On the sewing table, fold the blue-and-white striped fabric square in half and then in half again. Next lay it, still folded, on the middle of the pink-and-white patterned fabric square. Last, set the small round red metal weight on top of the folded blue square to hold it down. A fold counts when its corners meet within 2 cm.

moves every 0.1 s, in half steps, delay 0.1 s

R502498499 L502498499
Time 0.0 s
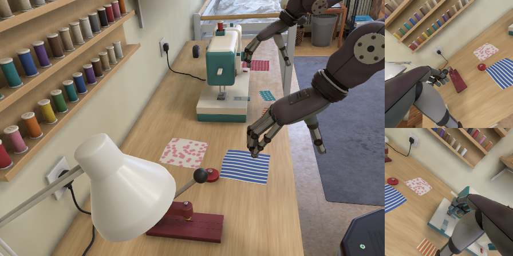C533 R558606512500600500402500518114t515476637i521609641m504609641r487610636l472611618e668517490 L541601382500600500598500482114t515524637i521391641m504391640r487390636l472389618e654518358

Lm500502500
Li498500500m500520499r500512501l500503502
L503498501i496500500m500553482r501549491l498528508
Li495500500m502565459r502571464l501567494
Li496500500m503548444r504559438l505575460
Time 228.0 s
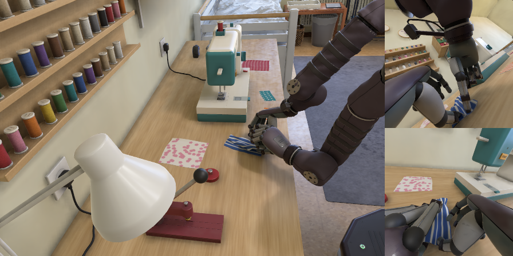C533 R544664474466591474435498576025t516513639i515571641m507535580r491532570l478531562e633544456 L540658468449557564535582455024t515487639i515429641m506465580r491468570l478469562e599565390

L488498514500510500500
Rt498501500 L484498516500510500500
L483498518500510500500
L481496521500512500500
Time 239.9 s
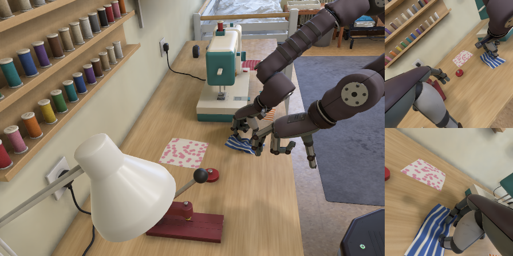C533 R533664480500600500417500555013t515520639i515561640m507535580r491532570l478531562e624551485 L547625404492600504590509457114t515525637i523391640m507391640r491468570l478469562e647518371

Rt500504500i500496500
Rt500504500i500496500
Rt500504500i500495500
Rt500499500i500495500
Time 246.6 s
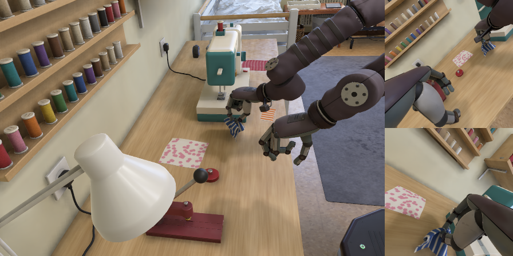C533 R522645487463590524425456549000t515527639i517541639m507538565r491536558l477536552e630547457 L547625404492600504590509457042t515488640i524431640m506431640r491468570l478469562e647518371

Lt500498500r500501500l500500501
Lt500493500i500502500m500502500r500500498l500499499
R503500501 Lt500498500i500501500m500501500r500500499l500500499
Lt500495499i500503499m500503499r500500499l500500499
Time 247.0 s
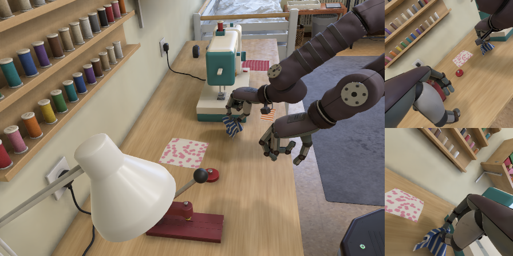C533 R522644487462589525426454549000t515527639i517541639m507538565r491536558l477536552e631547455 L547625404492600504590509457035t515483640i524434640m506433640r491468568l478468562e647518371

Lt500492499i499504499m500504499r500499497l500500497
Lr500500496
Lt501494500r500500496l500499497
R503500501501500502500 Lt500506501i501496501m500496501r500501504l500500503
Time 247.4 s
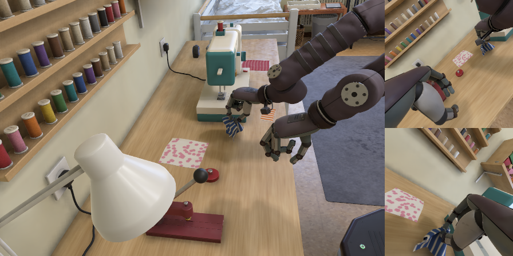C533 R522644487462589525426454549000t515527639i517541639m507538565r491536558l477536552e630547455 L547625404492600504590509457024t515476639i523437639m506437639r491468565l478468559e647518371

R503502501508500512500
R506506500516500524500
R512512492521500533500e502566396 Lt500503500
R519518488524500536500e503578398
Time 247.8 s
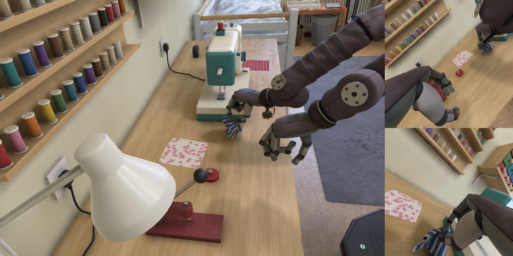C533 R522645488453582532431443545000t515527639i517541639m507538565r491536558l477536552e631553445 L547625404492600504590509457035t515483640i524433640m506433640r491468570l478468562e647518371

R527524481522500535500e505578410
R534528476521500531500
R542530474513500521500 L503498501
R548532472
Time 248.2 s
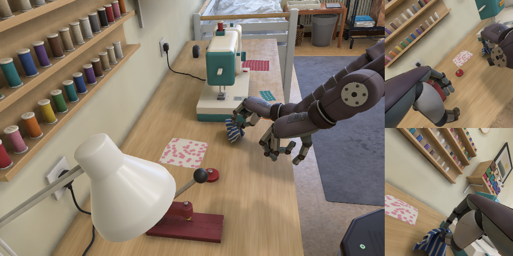C533 R526650484439568540443427537000t515527639i517541639m507538565r491536558l477536552e632565431 L547625404492600504590509457035t515484639i524433640m506433640r491468570l478468562e647518371

R548528472
R546526473
R532516481
R518510492
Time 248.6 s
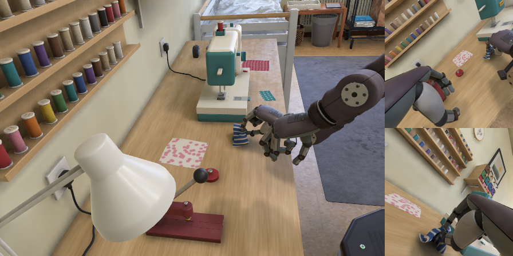C533 R534654479438567541444426537000t515527639i517541639m507538565r491536558l477536552e635567426 L547625404492600504590509457035t515484639i524433640m506433640r491468570l478468562e647518371

hold
hold
hold
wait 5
R513506496497500497500
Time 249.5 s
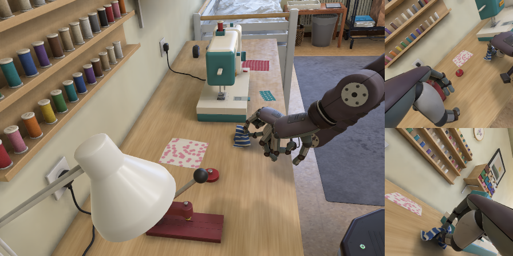C533 R534655479438567541444426537000t515527639i517541639m507538565r491536558l477536552e635567426 L547625404492600504590509457035t515484639i524433640m506433640r491468570l478468562e647518371

R524514488493500492500
R532522481489500485500
R533524479487500479500
R532524481484500476500
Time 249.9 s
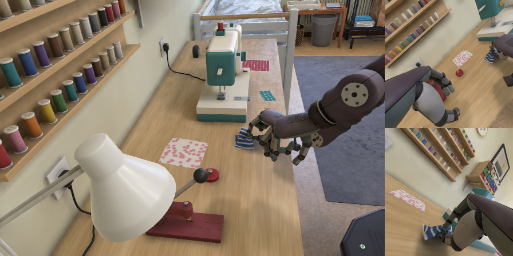C533 R539658476444574537438432541000t515527639i517541639m507538565r491536558l477536552e636563427 L547625404492600504590509457035t515484639i524433640m506433640r491468570l478468562e647518371

R527520485484500478500
R518512492489500485500
hold
hold
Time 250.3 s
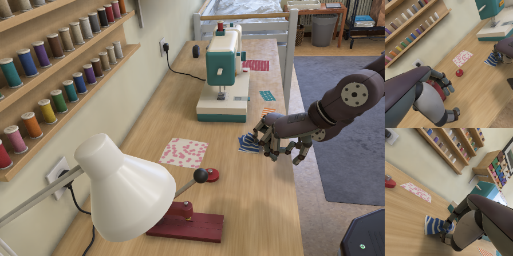C533 R543662474452581532432442545000t515527639i517541639m507538565r491536558l477536552e637558430 L547625404492600504590509457035t515484639i524433640m506433640r491468570l478468562e647518371

R502498499499500498500
hold
hold
hold
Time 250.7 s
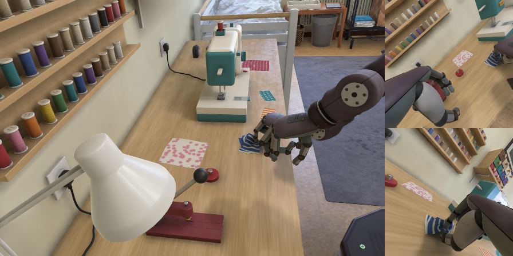C533 R543662473452582532431443545000t515527639i517541639m507538565r491536558l477536552e637558430 L547625404492600504590509457035t515484639i524433640m506433640r491468570l478468562e647518371

R497484505497500497500 L505498496500502500500
R492468509496500493500 L508496491500504500500
R486446515492500488500 L512496484500506500500
R480434515491500484500 L515494481500508500500
R475428508494500475500 L516494478500508500500
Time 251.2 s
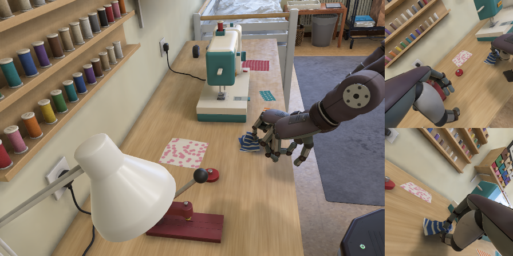C533 R541656475456585529429447547000t515527639i517541639m507538565r491536558l477536552e638550437 L548625402493600504589508455035t515484639i524433640m506433640r491468570l478468562e648519366

R473432494502498466500 L515494476500508500500
R474436479508496460500e490446614 L515494476501508502500
R478442469512496452500 L515494476500510500500
R483452461515496449500 L517492476500510500500
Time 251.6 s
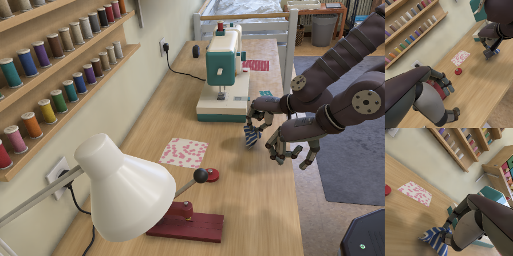C533 R537646473474592531420462546000t515527639i517541639m507538565r491536558l477536552e637540454 L551624397492600504587509451035t515484639i524433640m506433640r491468570l478468562e650520358

R489464453520498450500 L517492474500510500500
R494480449525500452500 L517492474500510500500
R499492452527500460500 L515492476500508500500
R502502461526500469500 L515494481500508500500
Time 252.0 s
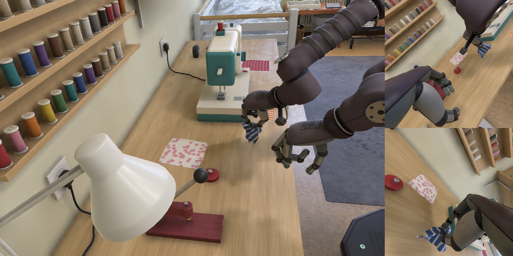C533 R536640466501591542411481542000t515527639i517542639m507538565r491536558l477536552e631545458 L553623392492600505583509446036t515484639i524433640m506433640r491468570l478468562e653521353

R504504473520500479500 L512494486500506500500
R503502484513500488500 L510494491
R502500493506500494500 L505496496500502500500
L504498499500502500500
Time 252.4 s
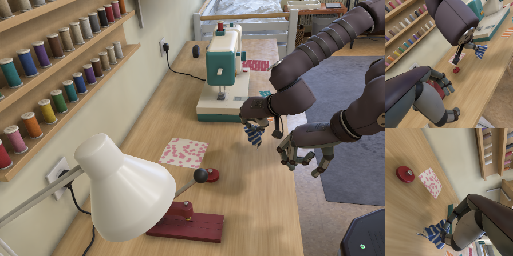C533 R537640461512584552409488540000t515527639i517542639m507538565r491536558l477536552e628551455 L555623390492600505582509443036t515484639i524433640m506433640r491468570l478468562e654521352

L503498501
hold
R503498501
hold
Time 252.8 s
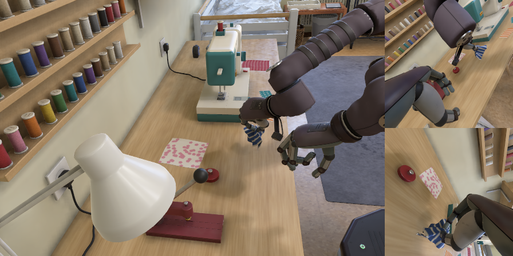C533 R537640461513584553409488540000t515527639i517542639m507538565r491536558l477536552e628551454 L555622390493600505581509442036t515484639i524433640m506433640r491468570l478468562e654521352

hold
R503498501
hold
hold
R514502491490502501500
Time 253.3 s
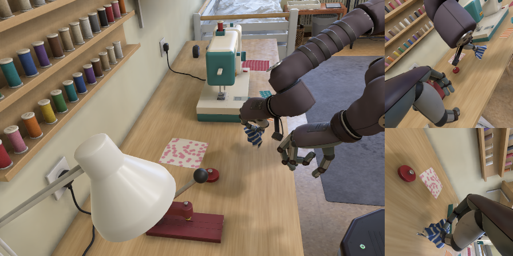C533 R537640461512584553409488540000t515527639i517542639m507538565r491536558l477536552e628551454 L555622390493600505581509442036t515484639i524433640m506433640r491468570l478468562e654521352

R526506481480504502500
R537516478468506506500
R539524479463506508500
R531534492461504508500e515466539
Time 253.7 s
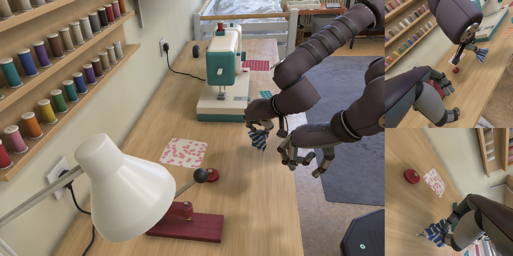C533 R542643457511591539411492544000t515527639i517542639m507538565r491536558l477536552e631546458 L555623390493600505581509442036t515484639i524433640m506433640r491468570l478468562e654521352

R518538509459504509500
R501542529461504508500
R487544544463504508500
R479544553464502507500
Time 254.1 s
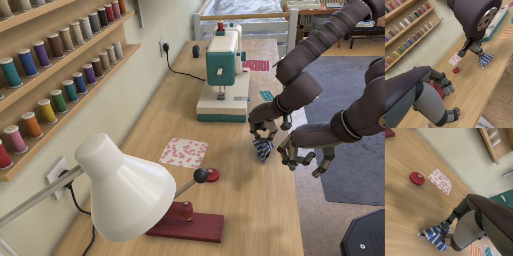C533 R543651459507598517412498547000t515527639i517541639m507538565r491536558l477536552e631543468 L555623390493600505581509442036t515484639i524433640m506433640r491468570l478468562e654521352

R473542555468502506500
R473540553474500504500
R473536546480500502500
R481524533t500504499i499500499m500498503r500499503l501498502
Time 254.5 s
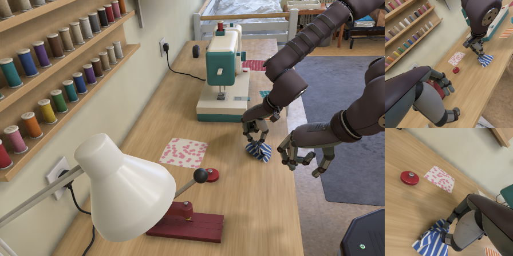C533 R537658467505600500412504548000t515527639i517541639m507538565r491536558l477536552e627546480 L555623390493600505581509442036t515484639i524433640m506433640r491468570l478468562e654521352

Rt500497500i499514501m499500505r500498506l501497507
Rt500492501i499520501m499498512r500495509
Rt500490501i499522501m500499507r500497509l501497507
Ri499512501l500499505
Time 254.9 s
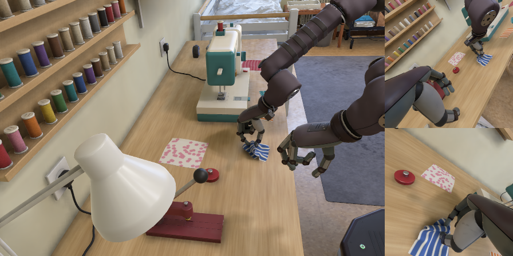C533 R536660469505600498412505547012t515521640i515561640m507536576r491532567l478532559e626548482 L555622390493600505581509442036t515484639i524433640m506433640r491468570l478468562e654521352

Rm500500503r500500503
Rm500499504
R503496501r500500501
R503486501501504502500
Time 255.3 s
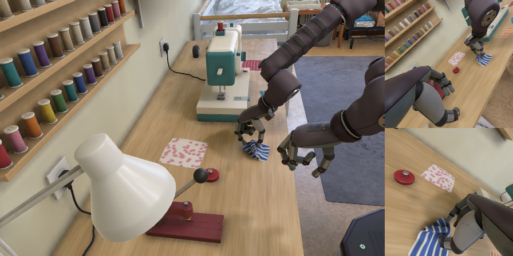C533 R536660469505600498412505547017t515518640i515565641m507535579r491532570l478532563e626548482 L555622390493600505581509442036t515484639i524433640m506433640r491468570l478468562e654521352

R504472499501510504500
R512454490504518505500
R519440481504526507500e528466451
R528440468504534507500e530468442
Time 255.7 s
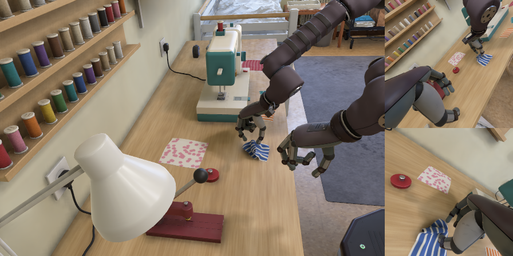C533 R537654467502600499417502555017t515518640i515565641m507535579r491532570l478532563e629544478 L555623390493600505581509442036t515484639i524433640m506433640r491468570l478468562e654521352

R530450463503536503500e525476446
R524470471503526501500
hold
hold
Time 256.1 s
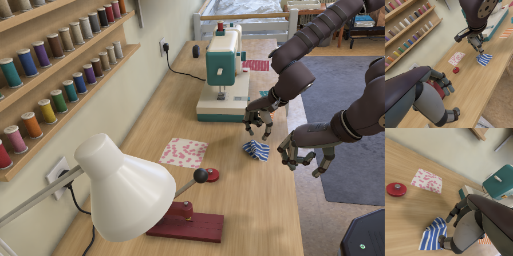C533 R541647462500600500427500568017t515518640i515565641m507535579r491532570l478532563e633540471 L555622390493600505581509442036t515484639i524433640m506433640r491468570l478468562e654521352

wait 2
Lt500501501i500497501
Lt500510502i499487503m499510495
Lt500523502i497473503m499523475
Lt500530500i493470501m500531455
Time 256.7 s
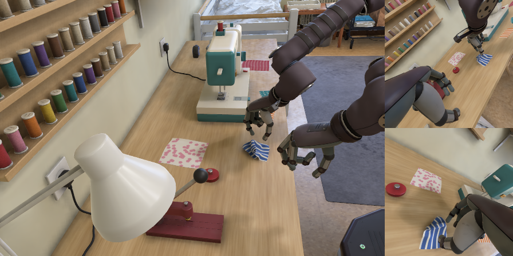C533 R541647462500600500427500569017t515518640i515565641m507535579r491532570l478532563e633540471 L555623390493600505581509442043t515490641i523424643m506439637r491468570l478468562e654521352

Lt501525498i493474498m500520451
Lt500516496i494484497m501508472
Lt500510497m501502489
Lm501500494
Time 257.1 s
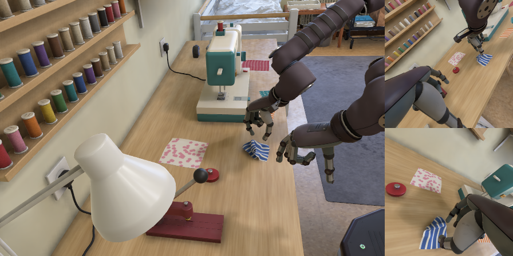C533 R541647462500600500427500569017t515518640i515565641m507535579r491532570l478532563e633540471 L555622390493600505581509442076t515520639i515393641m506465585r491468570l478468562e654521352

hold
R504496507500496500500t500496500i500504500 Lt500487502i500509500
R513488521501488504500 Lt500482502i501511500
R525478540502476508500 Lt500483502i500511500
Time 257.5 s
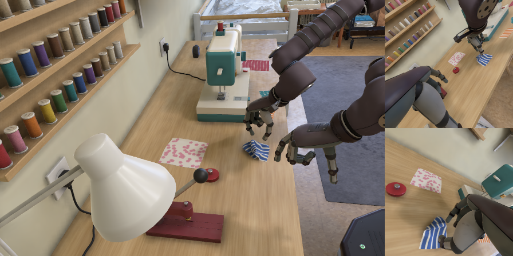C533 R541647463500600501426499568020t515516640i515567641m507535579r491532570l478532563e634539472 L555623390493600505581509442070t515516639i515397641m507465580r491468570l478468562e654521352

R538468561504462511500 Lt500488500i500511500
R548464577505452515500 Lt500488500i500511500
R553464588505446517500 Lt500490500i500511500
R554468583505448515500e570450555 L501500504t500490500i500511500
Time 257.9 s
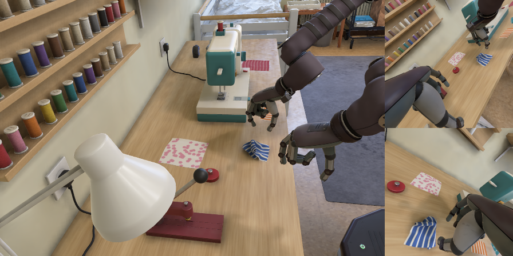C533 R547642474492600502413492549023t515514640i515569641m507535579r491532570l478532563e644529481 L555622390493600505581509442045t515498640i515411641m507465580r491468570l478468562e654521352

R547476569504456511500 L500500513500504500500t500491500i500512500
R538484553503466510500 L498502520500506500500i500512500
R531490545502472508500 L498502526498508501500i500513500
R530494543502474508500e526488536 L498502528497510499500t500498500i500512500
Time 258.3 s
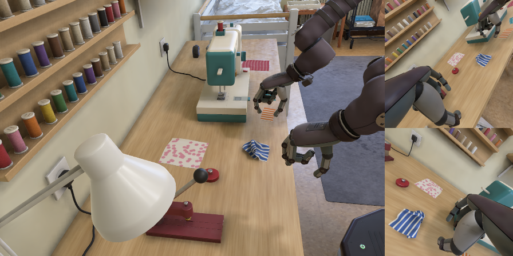C533 R554638485484599502404484524023t515514640i515569641m507535579r491532570l478532563e653524486 L555623392493600505580509440027t515488640i515426641m507465580r491468570l478468562e653522352

R532494547502472508500e530494574 L496506541497514499500t500497500i500506500e475512493
R531492551503470510500 L493512557497518499500t500494500i500504500
R530490553503468510500 L492518572498522501500t500504500i500502500
R529490550503470510500 L489526590497528499500t500499499i500506498m500500498r500499499l500500499
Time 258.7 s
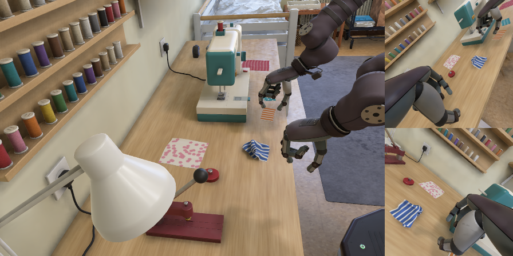C533 R559637494479598500402479508023t515514640i515569641m507535579r491532570l478532563e659523501 L553625400494600504574507434018t515484640i515436641m507465580r491468570l478468562e647524352

R525492545503472510500 L485534605497534499500t500496500i500500499m499500500r500500501l500501500
R515494529502482508500 L484546614497538499500t500494499i500502499r500499500
R509496514 L483552617497538499500t500493499i500505499m500500498r500500497l500500498
L483558619497538499500t501492499i501508498m501500496l500499497
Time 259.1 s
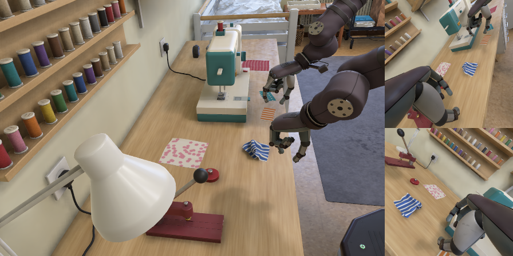C533 R562636500475597498404474493023t515514640i515569641m507535579r491532570l478532563e665525513 L551631418496600503559505420014t515481639i515438640m506465580r491468570l478469562e632531355

L485562618497538499500t500500501i500497501m500500501r500501501l500500501
L485566618497538499500r500500503
L485568616497538499500i499493502
L485568610497536499500
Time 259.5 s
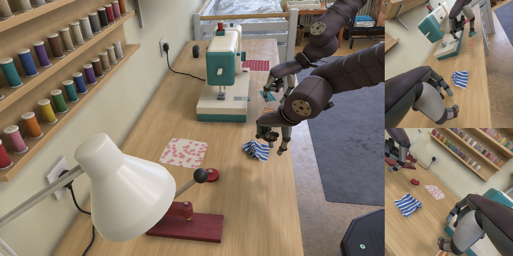C533 R563636500474597498404474492023t515514640i515569641m507535579r491532570l478532563e665525513 L547643438499600502539502408013t515479640i515437640m506465580r491468570l478469562e615543363

L488566600497532499500
L491556583498526501500
L493544563500522500500
L495524537
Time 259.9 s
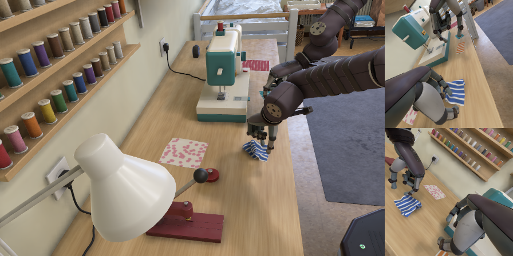C533 R563636500474597498404474493023t515514640i515569641m507535579r491532570l478532563e665525513 L545654455500600500521500402014t515480640i515436641m506465580r491468570l478469563e604557372

hold
L501500504
hold
hold
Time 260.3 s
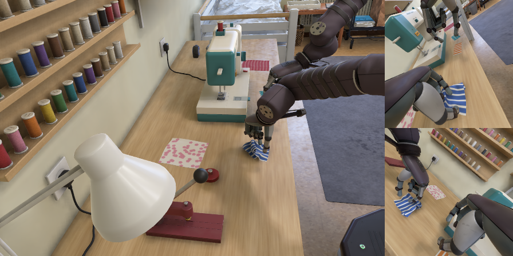C533 R563636500474597498404474493023t515514640i515569641m507535579r491532570l478532563e665525513 L544656459500600500517500401014t515480640i515436641m506465580r491468570l478469563e603559373

hold
hold
Re495498491
R501498497
L501498497
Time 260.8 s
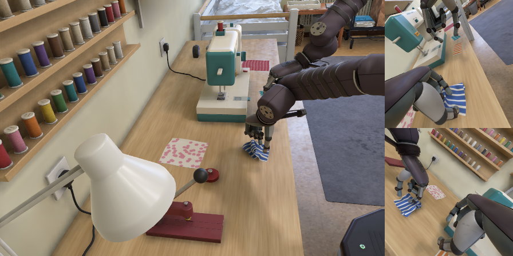C533 R563636500474597498404474492023t515514640i515569641m507535579r491532570l478532563e665524513 L545656459500600500517500401014t515480640i515436641m506465580r491468570l478469563e603559373

hold
hold
hold
L500510500
L500524500
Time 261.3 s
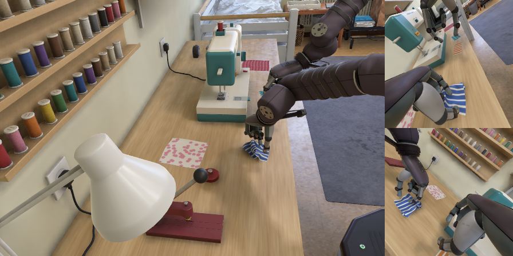C533 R563636500474597498404474493023t515514640i515569641m507535579r491532570l478532563e665524512 L544657459500600500517500401014t515480640i515436641m506465580r491468570l478469563e602559373

L499536498
L499538498
L501532497
L502524499
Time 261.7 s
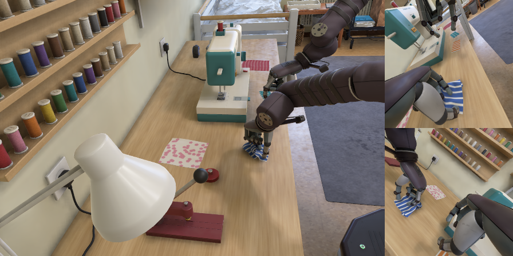C533 R562636500474597498404474493023t515514640i515569641m507535579r491532570l478532563e665524512 L544663458500600500517500401014t515480640i515436641m506465580r491468570l478469563e601562373

hold
hold
hold
Lt500493500i500505500
hold
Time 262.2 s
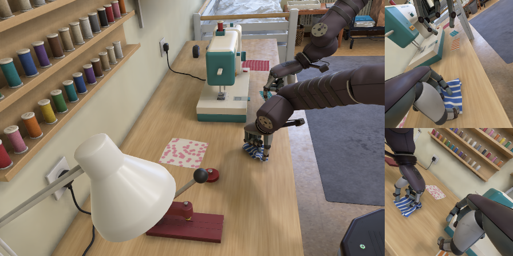C533 R563636500474597498404474493023t515514640i515569641m507535579r491532570l478532563e664524512 L544664459500600500517500401014t515480640i515437640m506465580r491468570l478469563e600563374

Li500505500
Lt500494500i500505500
Li500505500
Lt500495500i500505500
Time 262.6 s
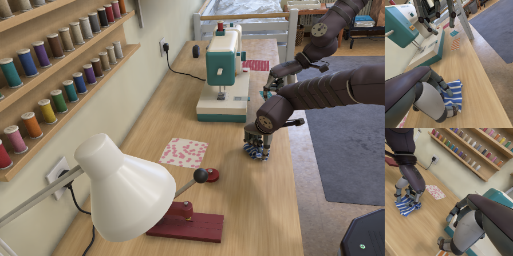C533 R563636500474597498404474493023t515514640i515569641m507535579r491532570l478532563e664524512 L544664459500600500517500401004t515473640i515442641m506466580r491468570l478469563e600563374

Lt500494500i500505500
Li500505500
Lt500494500i500505500
Lt500494500i500505500
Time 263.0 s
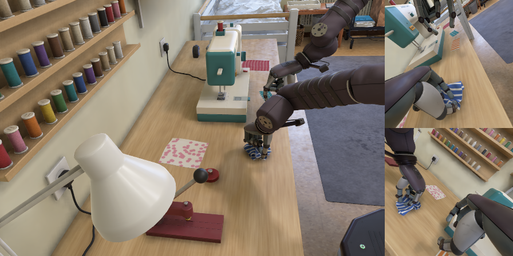C533 R563636500474597498404474493023t515514640i515569641m507535579r491532570l478532563e664524512 L544664459500600500517500401000t515468640i515448641m506466580r491468570l478469563e600563374

L504506499t500494499i500505500
Lt500493499i500506500
Lt500497499i500504499
Lt501492498i501505498m500499499r500500499l500500499
Lt501487496i502510495m500500497r500500496l500499497
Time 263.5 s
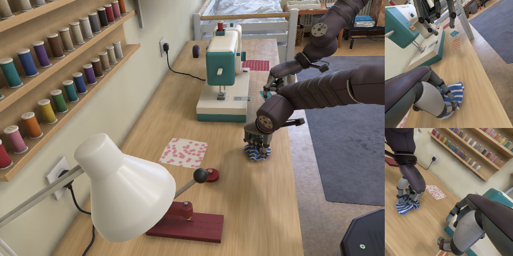C533 R563636500474597498404474493023t515514640i515569641m507535579r491532570l478532563e664524512 L544664459500600501517501401000t515467641i515452641m506465580r491468570l478469563e600563374

Lt501485496i502511495m500500496
Lm500500496r500500496l500499497
Lm500500496r500499496l500499497
Lm500500496l500499497
